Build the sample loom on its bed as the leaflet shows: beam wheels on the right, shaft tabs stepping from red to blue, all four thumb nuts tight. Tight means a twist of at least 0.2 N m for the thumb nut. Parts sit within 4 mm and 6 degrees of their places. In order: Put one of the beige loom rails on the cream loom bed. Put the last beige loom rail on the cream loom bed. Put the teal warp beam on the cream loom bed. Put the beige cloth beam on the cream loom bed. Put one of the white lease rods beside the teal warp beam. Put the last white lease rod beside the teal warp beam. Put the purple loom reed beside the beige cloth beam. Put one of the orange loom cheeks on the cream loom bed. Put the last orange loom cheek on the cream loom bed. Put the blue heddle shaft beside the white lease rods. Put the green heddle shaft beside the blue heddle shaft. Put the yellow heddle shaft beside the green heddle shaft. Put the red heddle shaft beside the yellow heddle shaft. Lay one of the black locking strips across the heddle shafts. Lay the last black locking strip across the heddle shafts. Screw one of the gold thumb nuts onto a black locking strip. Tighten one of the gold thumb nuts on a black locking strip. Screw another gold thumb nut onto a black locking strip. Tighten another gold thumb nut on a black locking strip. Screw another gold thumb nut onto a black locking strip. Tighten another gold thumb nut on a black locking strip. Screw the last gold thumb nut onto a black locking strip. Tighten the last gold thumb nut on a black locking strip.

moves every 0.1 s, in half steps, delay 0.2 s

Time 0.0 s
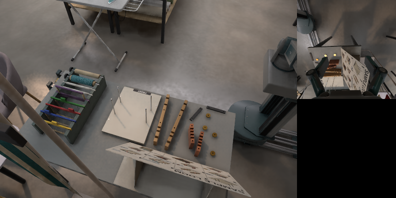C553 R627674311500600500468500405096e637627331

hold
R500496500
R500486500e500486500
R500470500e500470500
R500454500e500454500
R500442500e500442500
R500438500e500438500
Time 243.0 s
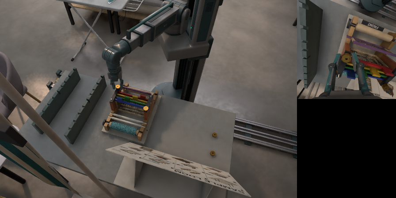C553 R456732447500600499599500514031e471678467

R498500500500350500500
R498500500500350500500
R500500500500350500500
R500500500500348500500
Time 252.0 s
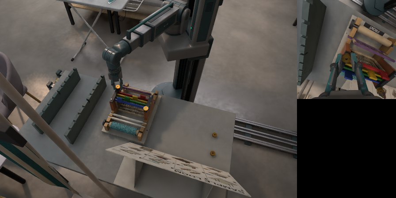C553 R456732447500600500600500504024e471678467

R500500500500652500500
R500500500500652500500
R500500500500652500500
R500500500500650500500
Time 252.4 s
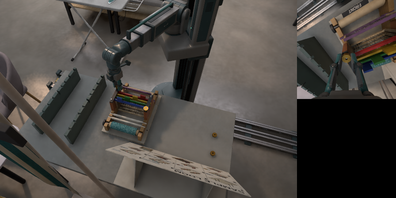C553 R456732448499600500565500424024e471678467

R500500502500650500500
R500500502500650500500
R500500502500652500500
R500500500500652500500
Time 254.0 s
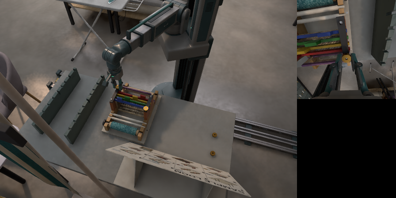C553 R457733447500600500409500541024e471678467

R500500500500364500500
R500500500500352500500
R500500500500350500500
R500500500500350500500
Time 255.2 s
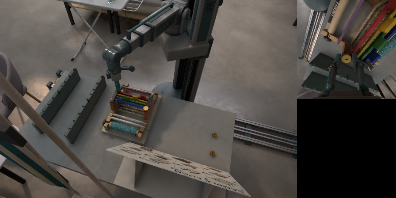C553 R456733448499600500536500407031e471678467

R500500500500348500500
R500500500500348500500
R500500500500350500500
R500500498500350500500
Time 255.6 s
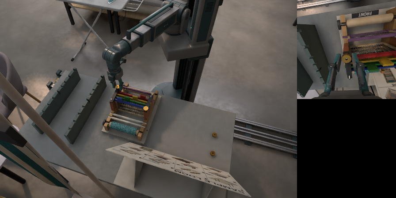C553 R456733447500600499595500470031e471678468

R500500500500350500500
R500500500500348500500
R500500500500348502500
R500500500500348502500
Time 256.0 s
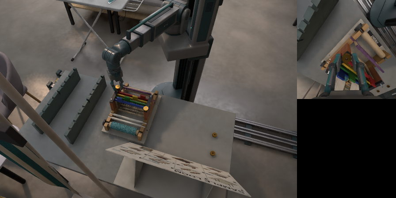C553 R456733447500600499583500556031e471678467

R500500500500350500500
R500500500500350500500
R500500500500350500500
R500500500500356500500
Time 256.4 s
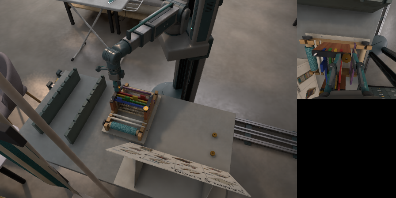C553 R456733446500600500508500600031e471678467

R500500500500398500500
R500500500500446500500
hold
hold
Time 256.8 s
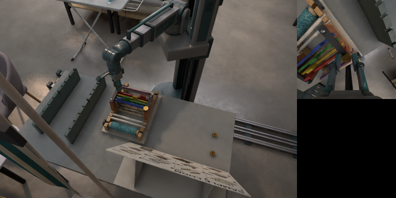C553 R457733446500600500438500578031e471678467

hold
hold
R500500500500550500469
R500500500500600500500
R500500500500638500500
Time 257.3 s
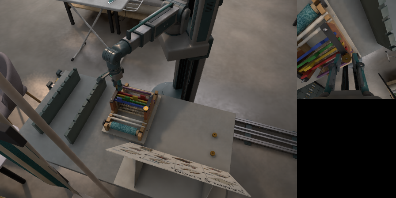C553 R457733446500600500435500576031e471678467

R500500500500648500500
R500500500500650500500
R500498500500650500500
R500500500500652500500
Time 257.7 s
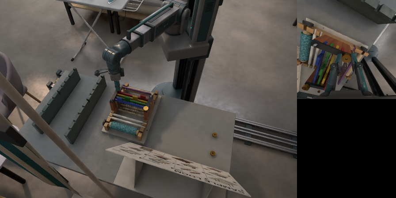C553 R456733446500600500497500600024e471678467

R500500500500652500500
R500500500500652500500
R500500500500650500500
R500500500500650500500
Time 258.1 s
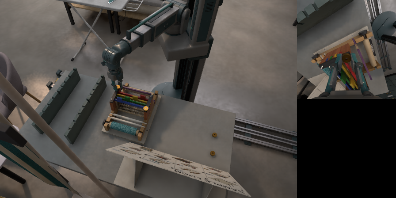C553 R456733447500600500576500565024e471678467

R500500500500650500500
R500500500500652500500
R500500500500652500500
R500500500500652500500
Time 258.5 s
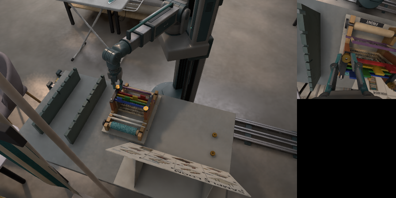C553 R456733447500600500598500481024e471678467

R500500500500652500500
R500500500500652500500
R500500500500646500500
R500500500500490500500
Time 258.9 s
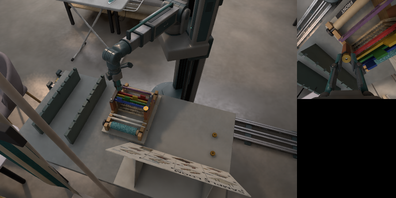C553 R456733448500600500547500411024e471678467

hold
hold
hold
hold
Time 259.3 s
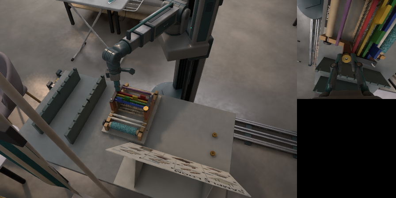C553 R456733448500600500513500401024e471678467

R500500500500506500500
R500500500500518500500
R500500500500528500500
R500500500500532500500
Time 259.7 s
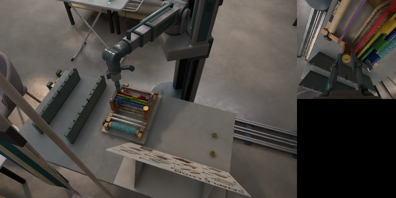C553 R456733448500600500529500404024e471678467

R500500500500534500500
R500500500500532500500
R500500500500524500500
hold
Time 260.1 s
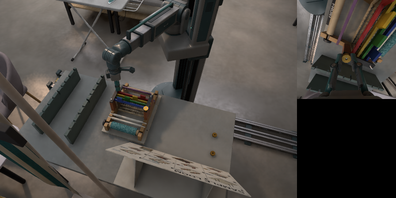C553 R456733448500600500514500401024e471678467

hold
hold
R500500500500504500515
R500500500500504500512
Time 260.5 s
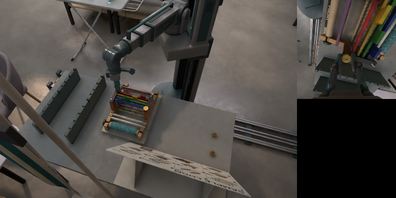C553 R456733448500600500505500400024e471678467

hold
hold
hold
hold
R500496500
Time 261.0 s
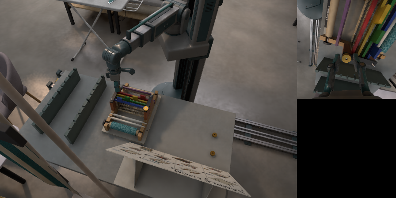C553 R456733448500600500503500400036e471678467

R502480500
R508464497500498500500
R533454486500490500500
R566456474500482500500
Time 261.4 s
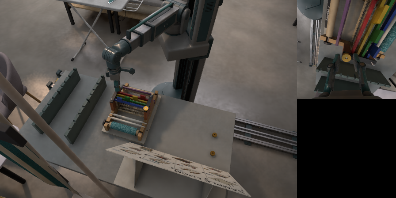C553 R456731448500600500503500400036e471677467

R594470463500470500500
R614484455500462500500
R617496452500454500500
R619500450500452500500
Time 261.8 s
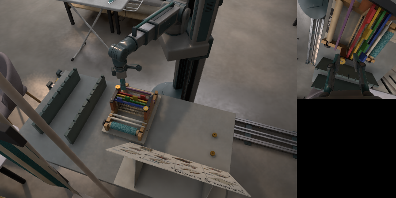C553 R468724443499600500515500401036e479671464

R617502450500450498500
R617502450500448498500
R615506451500448498500
R615512451500448498500
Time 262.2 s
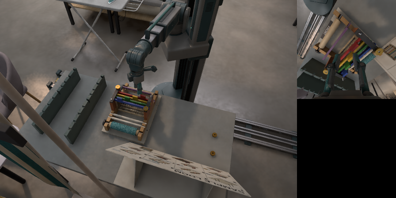C553 R488724435499600500543501410036e496671458

R615516451500450498500
R613520451500450498500
R611524451500450500500
R609526453500448500500
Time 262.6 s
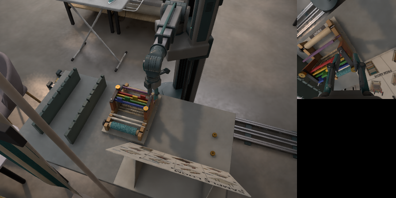C553 R508726426499600500568501427036e513672451

R609530453500448498500
R607534453500448498500
R607536453500450498500
R607538453498450498500
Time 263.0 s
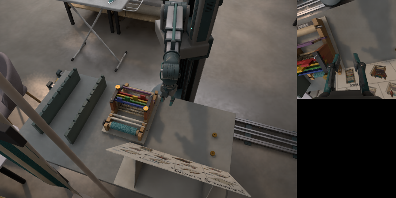C553 R527731418499600500587501451036e529676443

R609542453498448498500
R612546455500448500500
R610550457500448500500
R606554460500450500500
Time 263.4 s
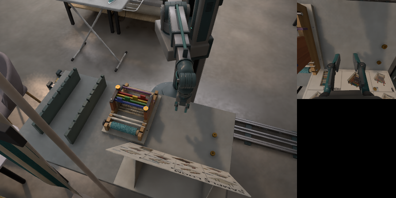C553 R545738410499600500598500480036e544681436

R604556460500450498500
R604556458500450498500
R605554454500448498500
R605554454500450498500
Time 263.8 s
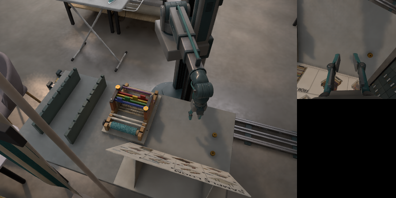C553 R564747403499600500599501510036e560689428

R603554454500458500500
R600556456500466500500
R585548466
R566536474500490498500
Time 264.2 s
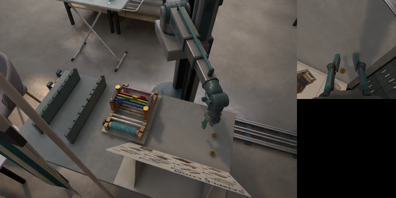C553 R582757395499600500593501538036e576697420

R539524486
R517514492
R506506497
hold
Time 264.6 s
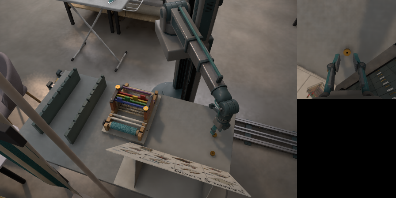C553 R593763390500600500590500544036e587703415

hold
hold
R502512500
R502524498498498500500
R504538498
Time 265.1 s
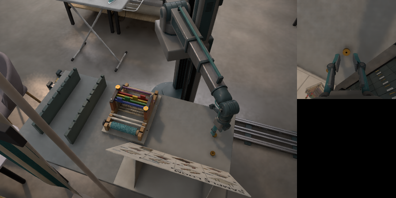C553 R593763390500600500590500544036e587704414

R502544498
R500540500
R500532500
R500520500
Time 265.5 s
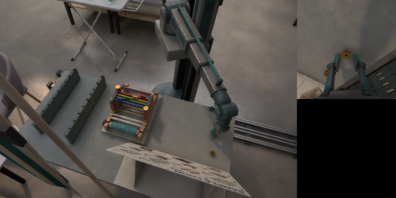C553 R594770390500600499590500545036e587709414

hold
hold
hold
R500500500500500500464
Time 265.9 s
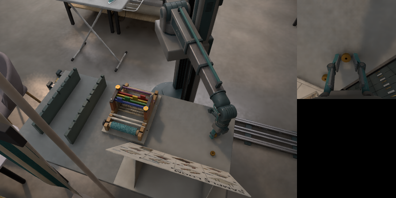C553 R594773390500600499590500545036e588712414

hold
hold
hold
hold
hold
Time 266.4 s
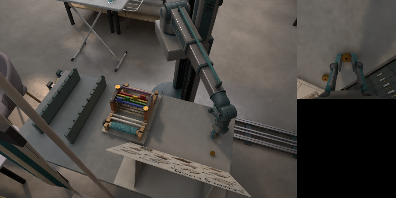C553 R594773390500600499590500545025e588712414

R498496500
R494482503
R484462504500498500500
R461444511500492500500
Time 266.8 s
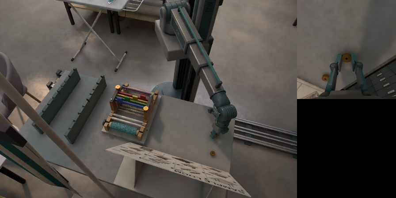C553 R593773390500600499590500545025e587712414

R438434517500482500500
R412430524500472500500
R399434528502466500500
R392436526500460502500
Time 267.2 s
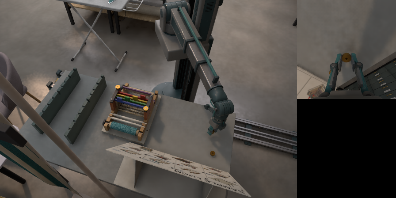C553 R586763392500600499586500550025e582705416

R392438526500456502500
R390438527500454502500
R389438529500454500500
R387440529500454500500
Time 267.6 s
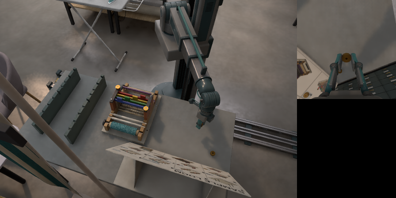C553 R568752396500600499572500569025e567695421

R385442529500454500500
R384444527500454502500
R386446527500454502500
R386450525500454502500
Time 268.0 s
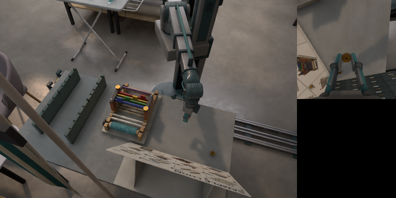C553 R548742401501600499550500586025e550686426

R386454527500454502500
R384458527500454502500
R385462529500454502500
R385466531500454500500
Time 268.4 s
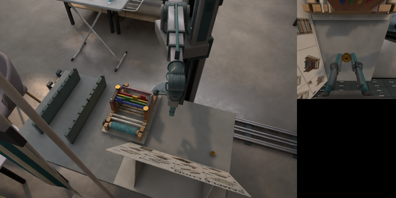C553 R529733405501600499525501597025e533679430

R383468532500454500500
R381472532500454500500
R379478532500454502500
R377482532500454502500
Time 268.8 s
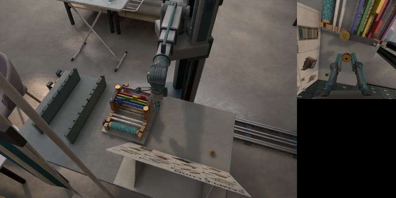C553 R509727410501600499497501600025e516674435

R375484534500454502500
R373486535500452502500
R371488535500452502500
R369492533502454502500
